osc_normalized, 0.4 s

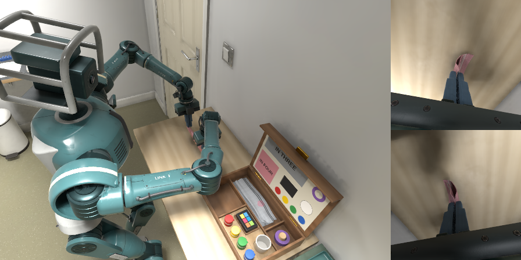R 461 94 96, -3 20 -98, -99 -16 0, 2. L 433 261 96, 4 -20 -98, 99 17 0, 2. Base. Camera 212 -627 944, 20 69 -70, 96 -27 0

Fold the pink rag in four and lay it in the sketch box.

[-0.328, -0.061, -0.226, 0.000, 0.000, 0.000, 0.94, -0.320, -0.062, -0.226, 0.000, 0.000, 0.000, 0.95, 0.000, 0.000, 0.000]
